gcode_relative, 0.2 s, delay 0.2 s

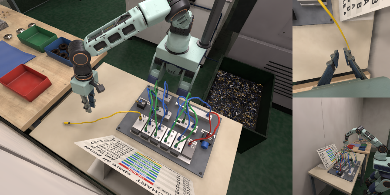R 625 -173 1002, 15 -2 -99, 97 18 14, 22. Base. Camera 860 223 1651, -51 -25 -82, -49 87 4

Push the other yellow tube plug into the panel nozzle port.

G91 G1 X0.2 Y-0.4 Z-0.2 A-0.1 B0.0 C0.1 S21.9
